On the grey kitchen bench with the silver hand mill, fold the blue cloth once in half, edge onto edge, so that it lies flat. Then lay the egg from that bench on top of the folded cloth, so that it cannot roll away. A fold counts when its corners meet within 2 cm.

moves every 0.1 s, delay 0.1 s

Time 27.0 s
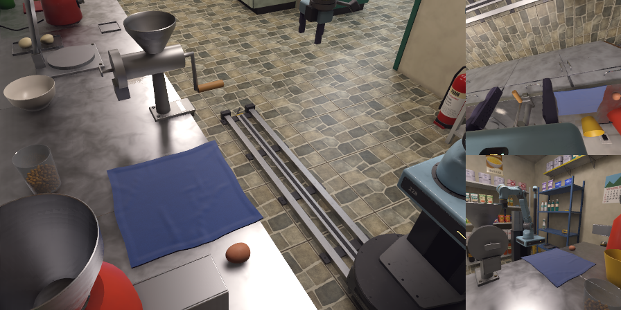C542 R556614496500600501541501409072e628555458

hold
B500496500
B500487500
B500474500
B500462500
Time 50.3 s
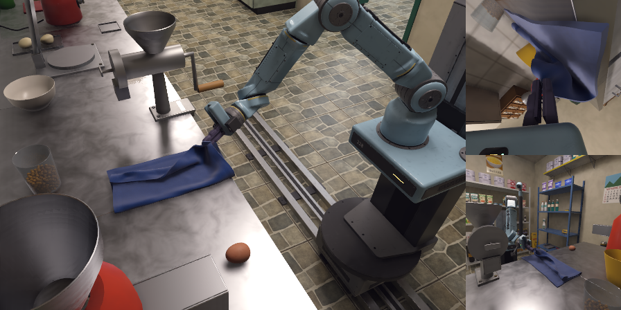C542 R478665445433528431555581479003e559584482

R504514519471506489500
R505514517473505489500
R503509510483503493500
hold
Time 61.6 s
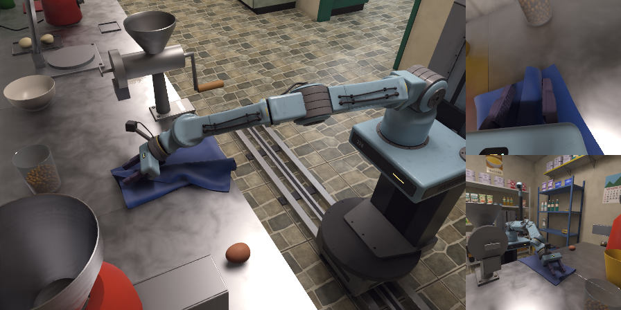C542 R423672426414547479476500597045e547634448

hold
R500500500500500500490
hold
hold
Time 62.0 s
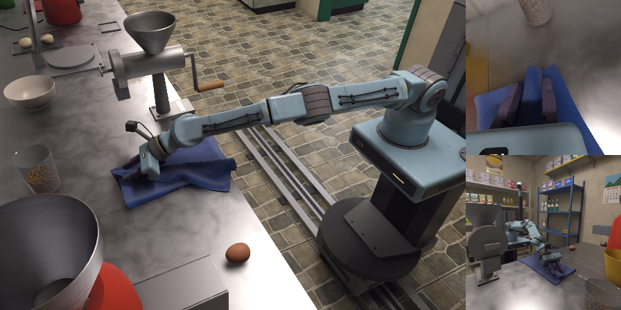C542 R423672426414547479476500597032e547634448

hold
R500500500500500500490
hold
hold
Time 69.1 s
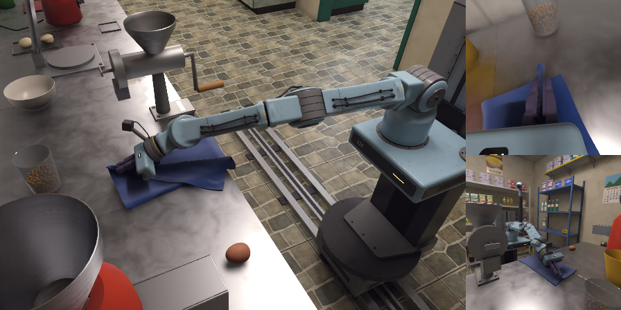C542 R420670424412541475473500596004e544640452

hold
hold
R499501501
R498501502500500500510
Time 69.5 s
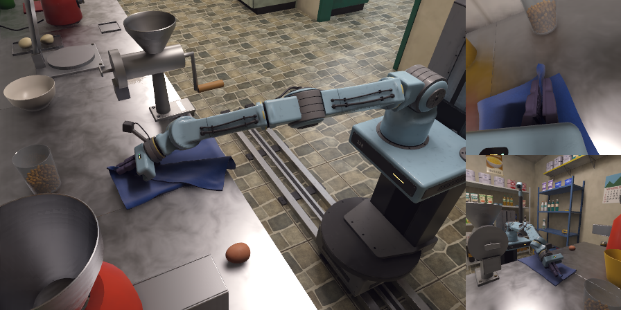C542 R420671424412541475473500596004e544640452

hold
hold
hold
R500499500500500500512
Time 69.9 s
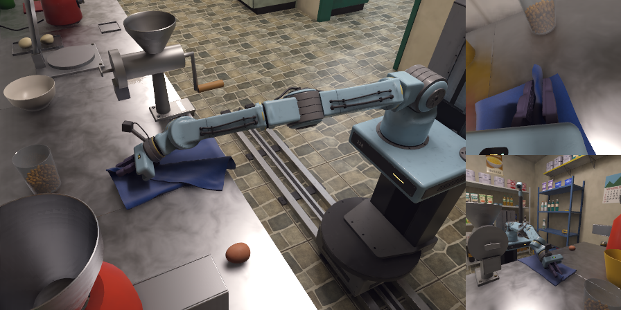C542 R419671425412541475473500596015e544642453

R500498501
R501494501500500500508
R506481502
R513469501500501500500
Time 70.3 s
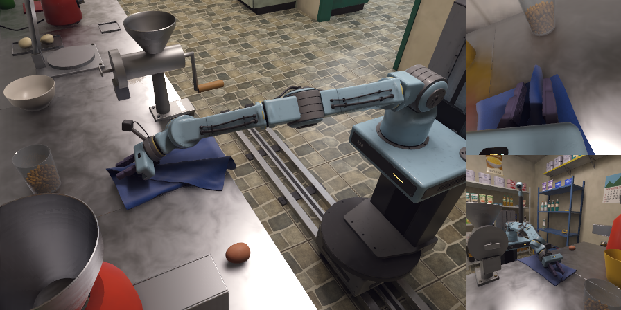C542 R419670425412541475473500596029e544640453

R522469499500502498500
R530483497501504495500
R536491498501506494500
R543495497500508492500
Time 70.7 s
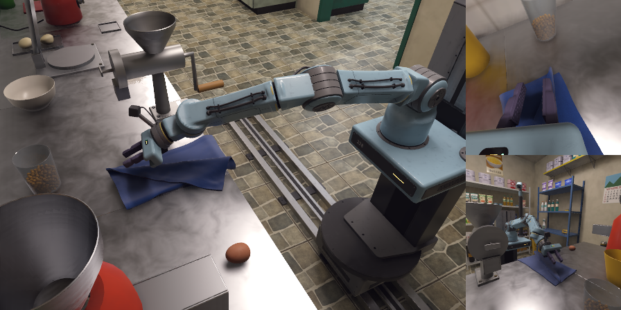C542 R428659425413544478476501597029e552619445

R548498496500509491500
R551499495501509491500
R551499496501510491497
R549499497501510490500
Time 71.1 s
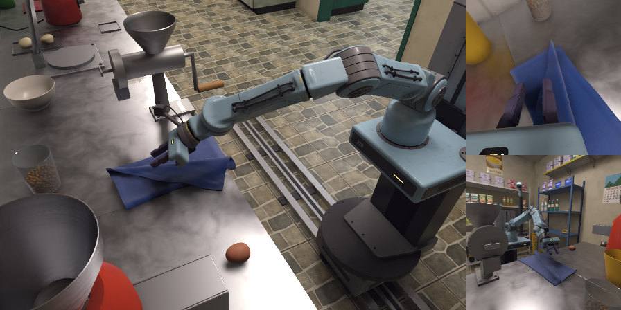C542 R448657423416554488487502599029e567602433

R550498497501510490500
R550499497501511491500
R549502494501511491500
R547511490501511490500
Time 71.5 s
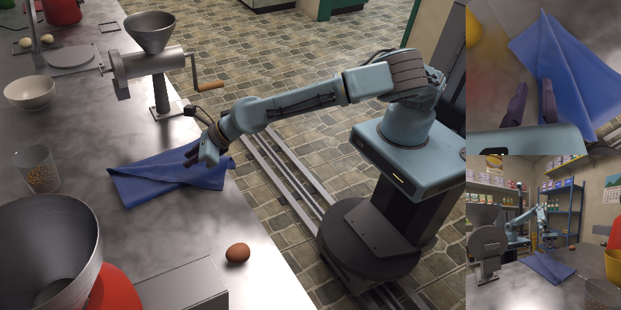C542 R469656421424565500502502600026e586597418

R541516488501511490500
R524513492501508493500
hold
R500500501
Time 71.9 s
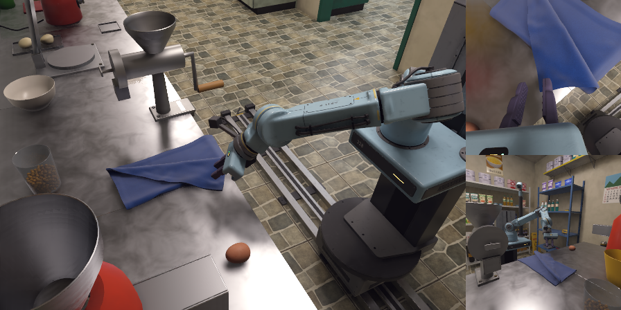C542 R486662416434574510515501599026e599602407

hold
hold
hold
hold
R500500499
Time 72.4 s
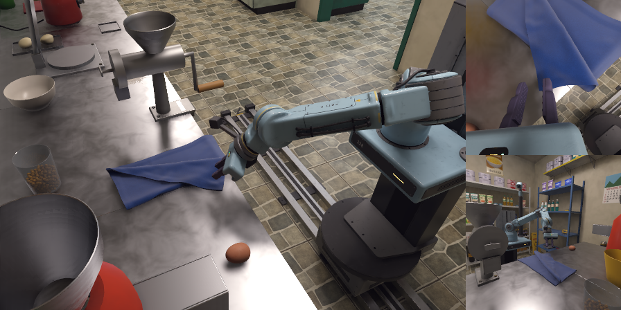C542 R486662417434574511516500599026e599602407

hold
hold
hold
R499511504
R499522508
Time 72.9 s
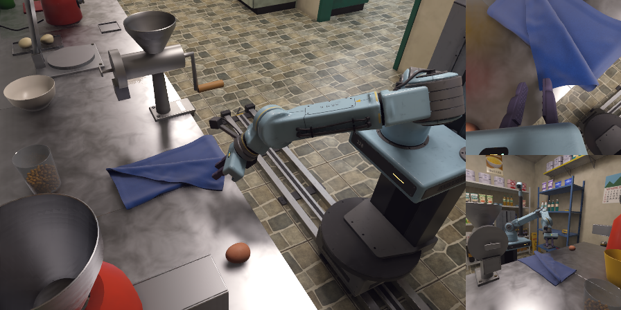C542 R486662416434574511516500599026e599603407

R499526509
R500524509
R500522506
R500519502
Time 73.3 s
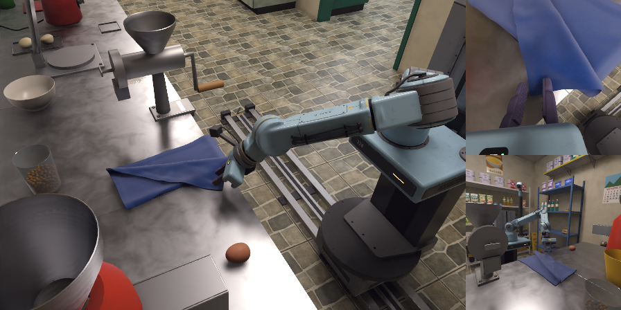C542 R486672420434574511516500599026e596605407

R500513500
R501509499
R500510499501500499496
hold
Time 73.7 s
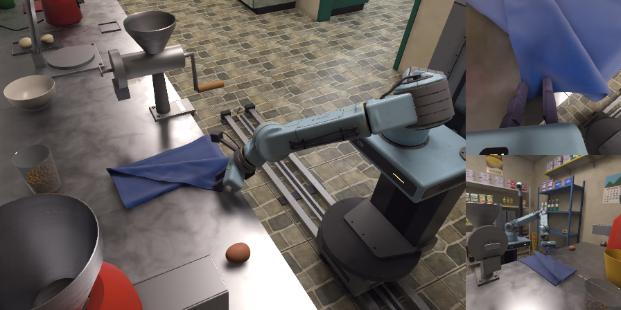C542 R486676421433573510517501599026e594606407

R500509500
hold
R500509500501499498495
hold
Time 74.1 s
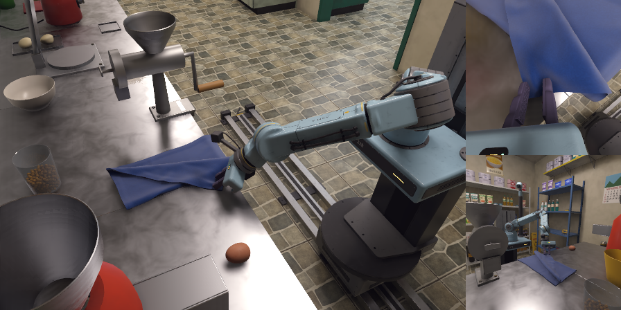C542 R486676421433573511517501599023e595606407

hold
hold
R500509500500500498494
hold
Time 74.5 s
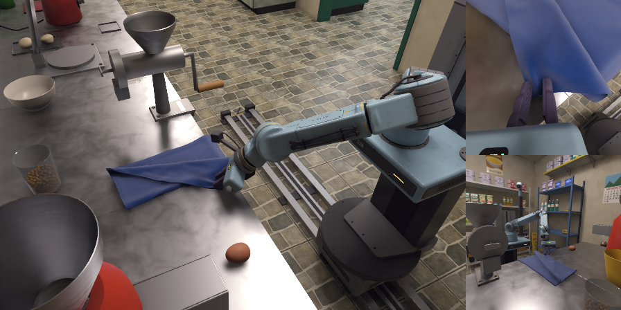C542 R486676420433573510516501599017e595606408

hold
hold
R500508500501500498495
hold
hold
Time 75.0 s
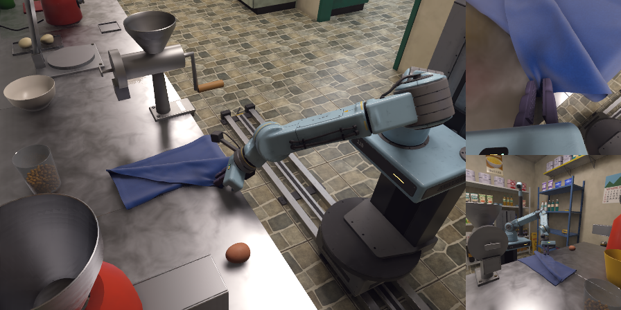C542 R486675420433573510516501599009e594606408

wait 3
R500508500501500498503
hold
hold
R500508500500500499496
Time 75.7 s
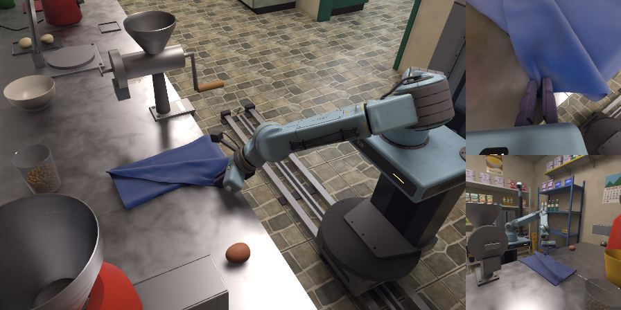C542 R486675421433573511516500599012e595606407

hold
hold
hold
hold
R500508500501500498493
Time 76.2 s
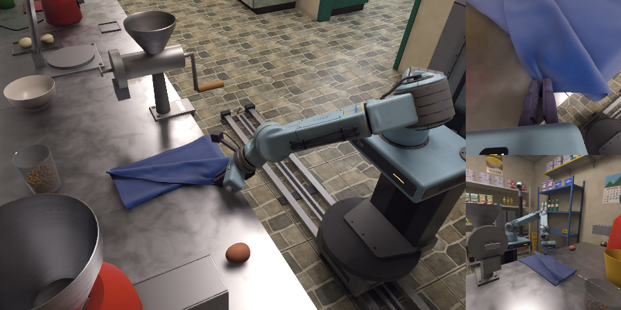C542 R486675420433573510516501599007e595606407

hold
R500507500500500498500
hold
hold
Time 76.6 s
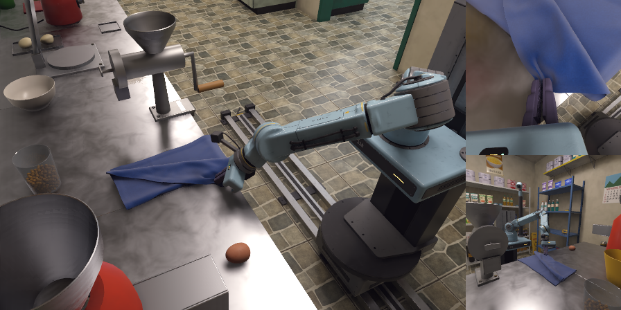C542 R486675420433573511516501599004e595606407

hold
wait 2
R496495506496495499500
R492481512491490499500
R490472517487490499500
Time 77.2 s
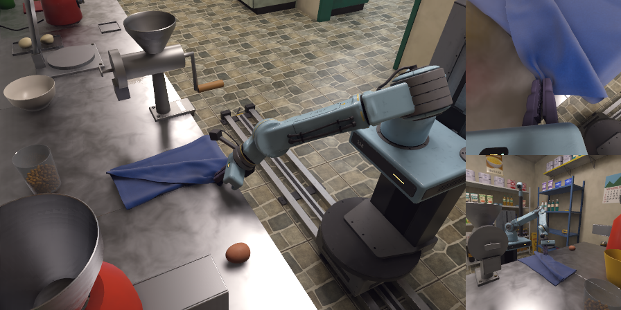C542 R485674422433574504511504599004e593602411

R490472518482493499500e474450566
R490476519477495497500e476464562
R489479521473498495500
R490484521471501494500
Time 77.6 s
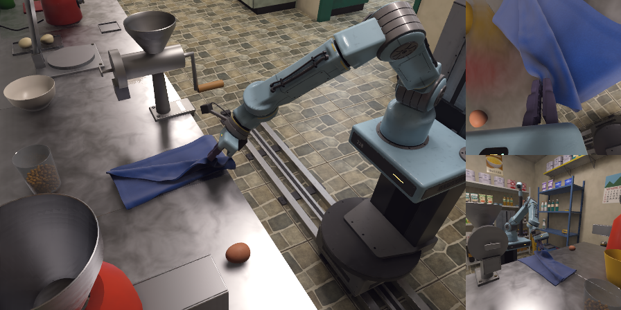C542 R480663431436573477503533594004e582581437

R491490519471504493500
R492494518471506492500
R494498516472507491500
R495501515473509491500
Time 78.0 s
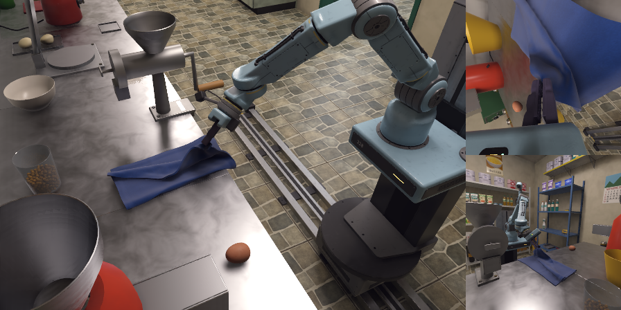C542 R477659439441564451515568572004e573577456

R495503514473510491500
R496504513474510490500
R496506514474511489500
R497507513474511490500
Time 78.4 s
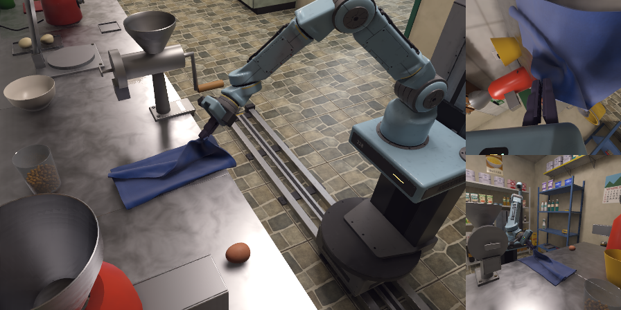C542 R475660445441550437535587536003e566579470

R497507513474510490500
R498508514474510489500
R499509514474509488500
R500510514474509489500
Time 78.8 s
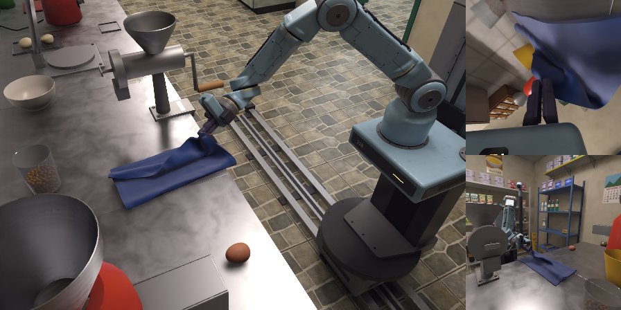C542 R474663451437533430552586494003e560584482

R502511516474508489500
R505513516474506489500e488519530
R506514517473505488500
R506514516474505489500
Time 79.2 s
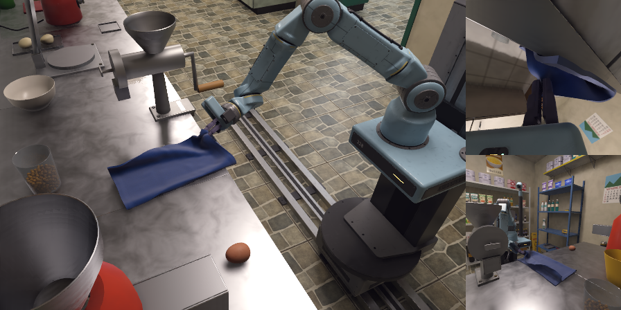C542 R475669458433516427562566457003e554591495

R504509511483503493500
R502504504494501497500
hold
R500500500
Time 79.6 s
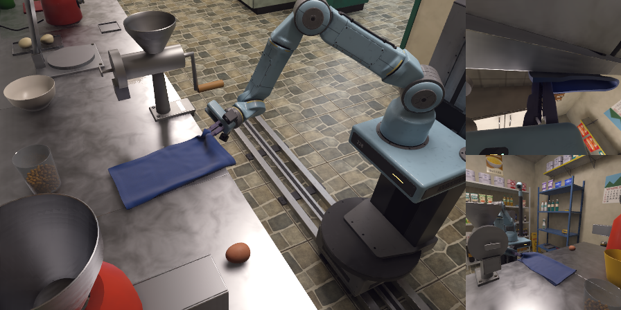C542 R477672462432507427566550443003e551598505

hold
hold
R500500500500500500511
hold
hold
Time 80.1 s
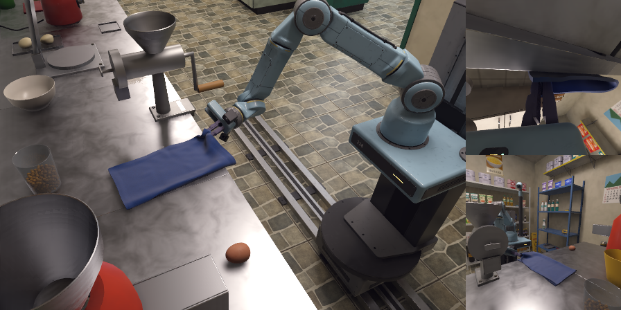C542 R477672462432507427565550443007e552597505

hold
R500500501500500500506
R501500502
R503500503500500500505
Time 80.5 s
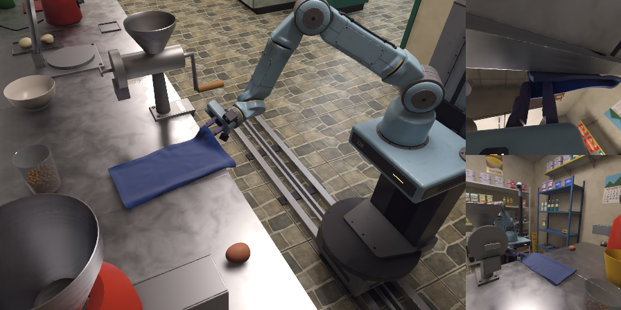C542 R477672462432507427565550443020e552597505

R511498511501500500500
R519495519503499501506
R516487516512498505500
R506480504522496509505
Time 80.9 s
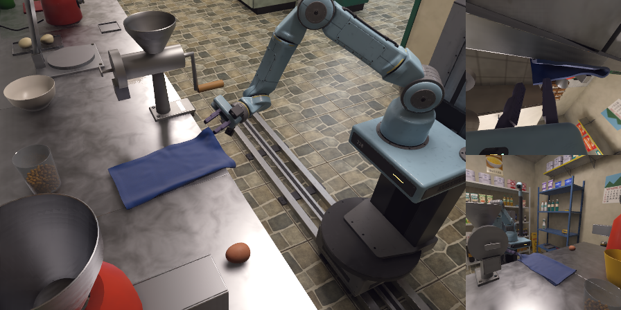C542 R482670468432509427565553446031e554594508

R499476494527494510500
R495476492528495511504
R491478490527495511500
R489480488527494512500
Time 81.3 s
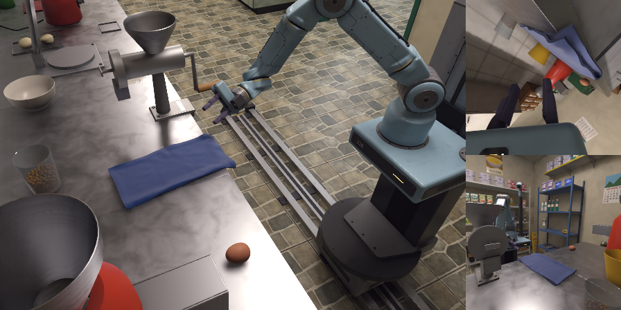C542 R481660466434527430557579477039e562582497

R487484487526493513500
R484486484526492514505
R481491481525492514500
R478494479525491514500e499504468
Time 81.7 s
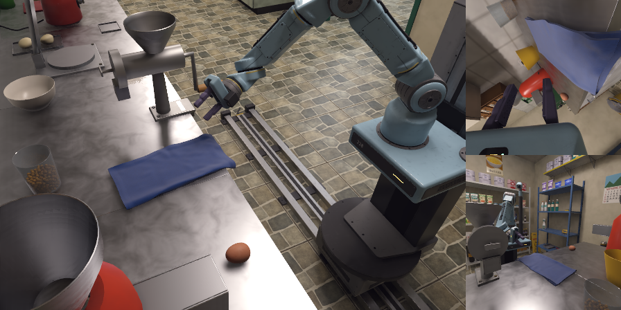C542 R475653459435541436540590517044e567576484

R477495478524490514500
R476495478524490515504
R476496479524491515500
R476497478524490515500
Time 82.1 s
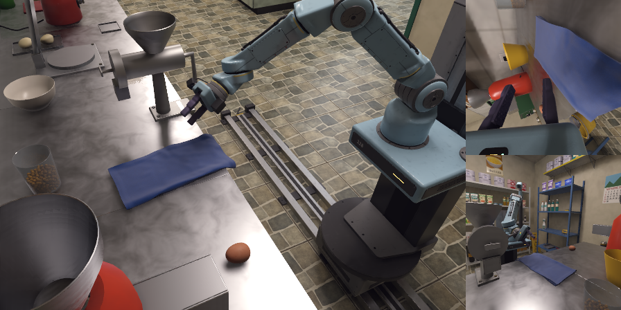C542 R465651450434549444515583554048e566579471

R475499478524490516500
R473502478524491516500
R470507476523491516500
R467512476523490516500
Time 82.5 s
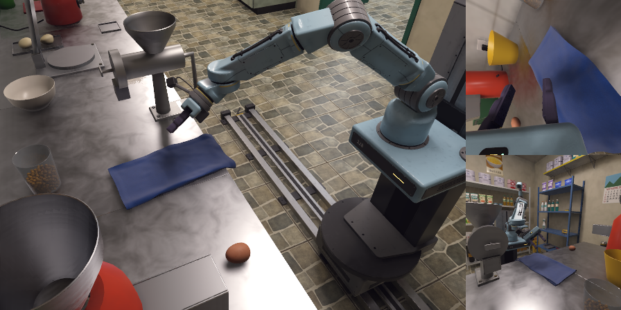C542 R453651440430553452488557581048e563586460

R465516478523491516500
R463519476523491517500
R463521476523491517500
R464520477522491516500
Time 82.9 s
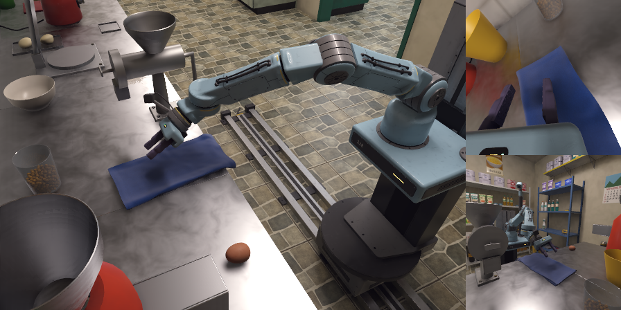C542 R438658429423550460466520592048e555604450

R478513485513495510500
R491506495505498504500
hold
hold
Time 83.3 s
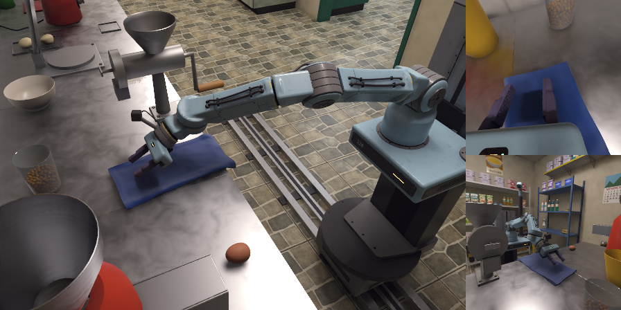C542 R430662423420547463458499591048e550620447

hold
hold
R500500501
R501500501
hold
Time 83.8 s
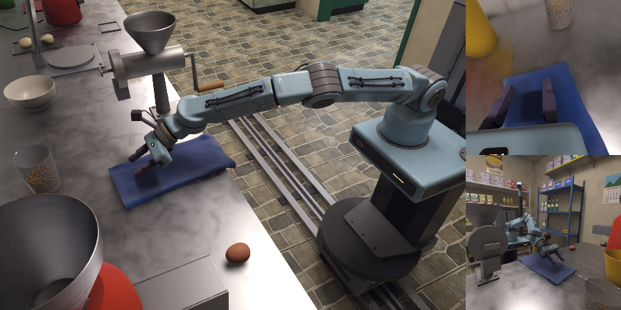C542 R430663424420547463458500591048e550620447

hold
hold
R497516500
R495530499
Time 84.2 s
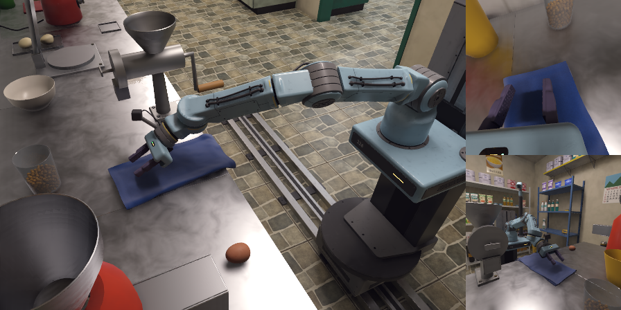C542 R430663424420547463458500591048e550619447

R496530498
R499519498
R500511499
R499506500
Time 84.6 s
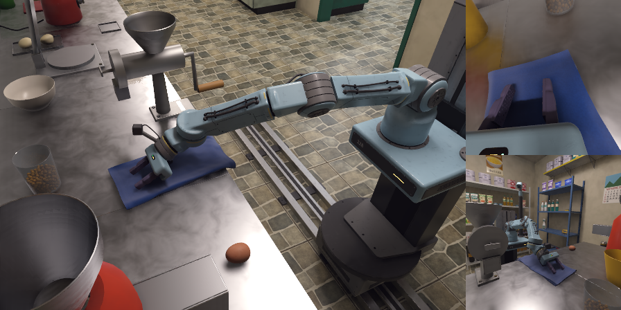C542 R429674423420547463458500591048e548627448

R496504499
R492504497
R491503496
R490503496
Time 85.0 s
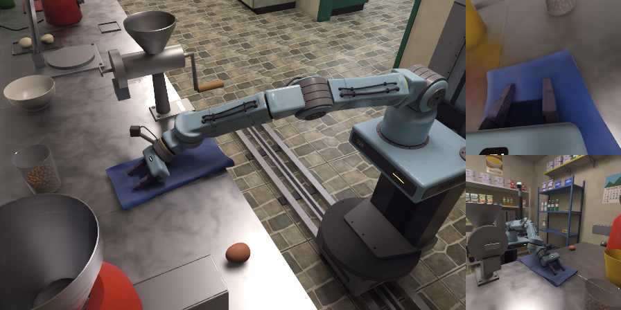C542 R427674422420547463458500591048e547630449

R490503496
R491504496
R495503497
hold
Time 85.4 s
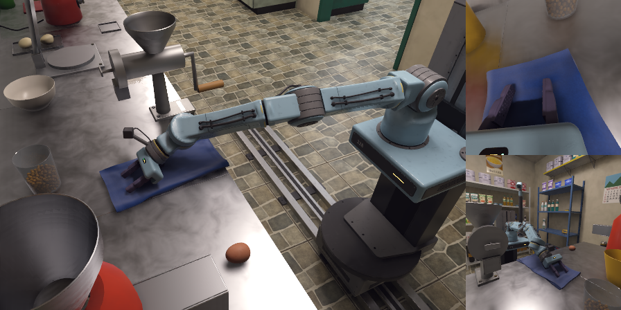C542 R423674421420547463458500591048e544639453

hold
hold
R499500500
R500495500
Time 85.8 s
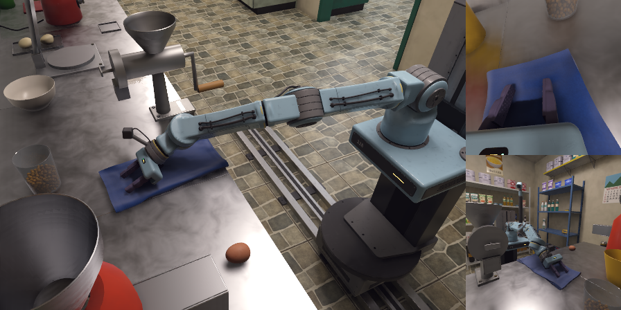C542 R423674421420547463458500591048e544641454

R507483500
R514471500500501500500
R522467498501501498503
R532476494502503494500
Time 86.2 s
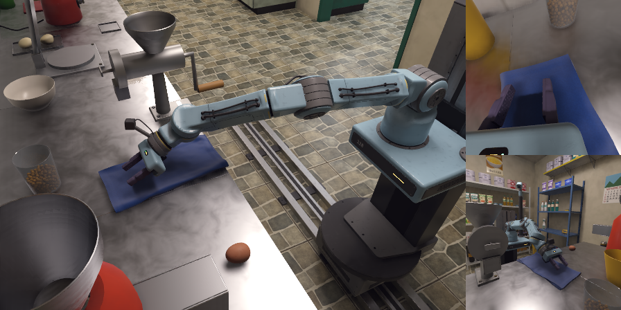C542 R427665421420547463458500591049e547630450

R542483488503505492503
R548487485503505490500
R551490484503506488500
R551491485504506488500
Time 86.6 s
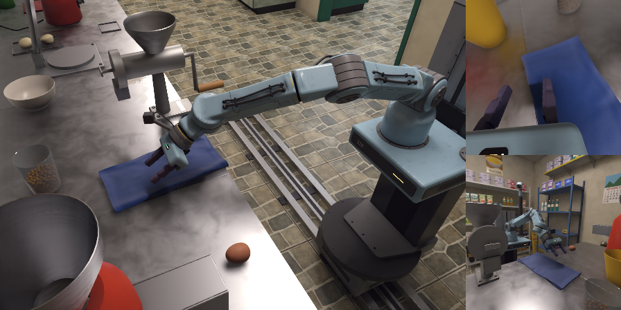C542 R445658415425558470464502593054e560609437

R551492483504506489503
R551492482504506489500
R549493479504506489500
R545496474503506489500
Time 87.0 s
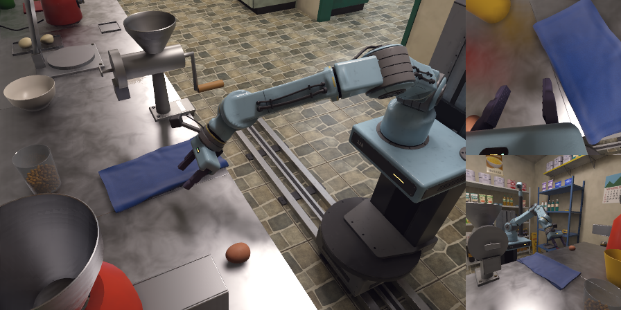C542 R467654407433571479472502596057e578597424

R541500468503506490500
R536503462503505492500
R531506457503504493500
R529507455502504493500
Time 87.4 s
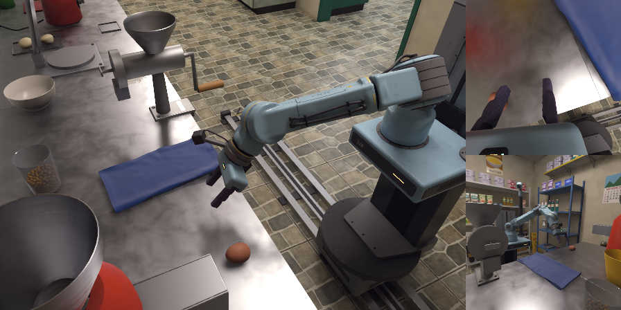C542 R485655392442580486480502598057e592597414

R527508455502504494500
R526507456502503494500
R524507460502502495500
R514504477
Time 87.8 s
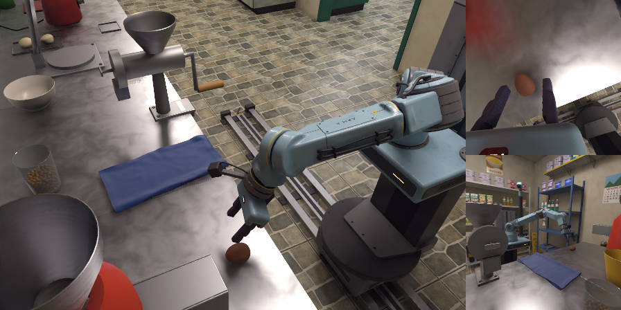C542 R497658373449586492485500599057e598605406

R504501493500501499500
R499500500
hold
R500502500500498500500
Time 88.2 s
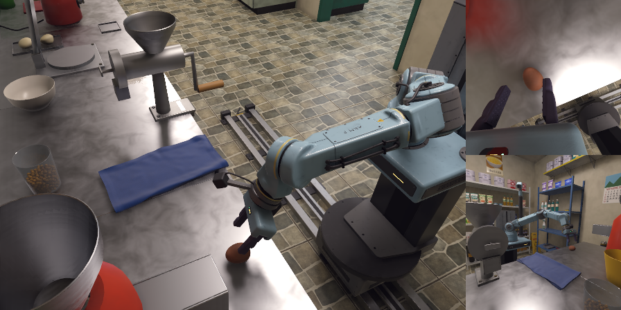C542 R499659369450587493486500599057e599608404

R498506499500492500500
R496512496500487500500
R495515495500485500500
R495516495500486500500
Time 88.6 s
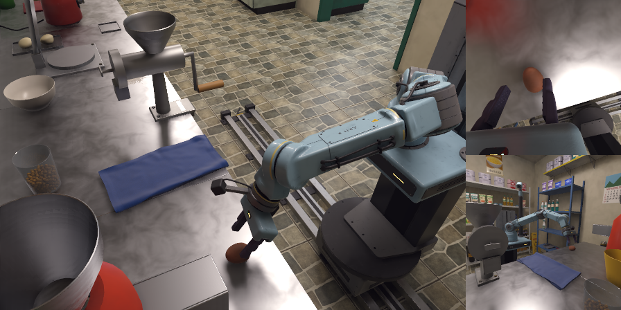C542 R498662368452587486473500596057e598607405

R495519497500488500500
R496522497500492500500
R497522497500496500500
R497518498
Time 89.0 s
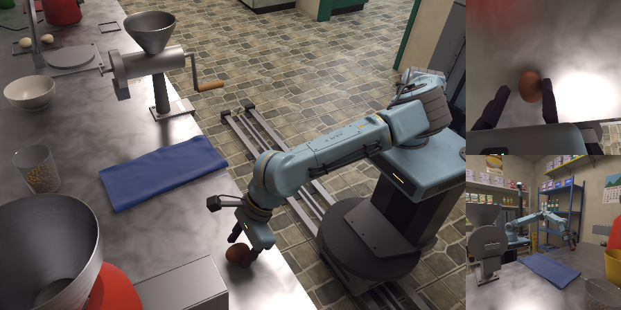C542 R496671366454587480458500591057e594610406

R498510500
R499503500
hold
R500500500500500500492
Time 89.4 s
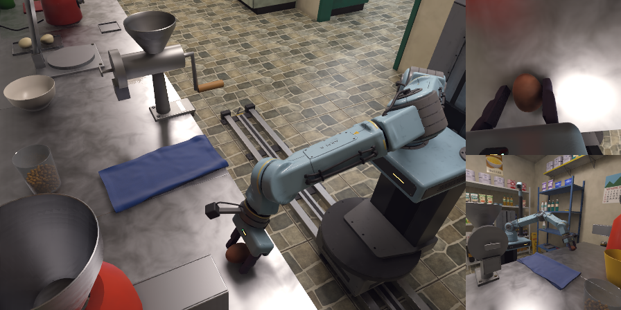C542 R495675366455587479458500591057e592612406

hold
R501499499
hold
hold
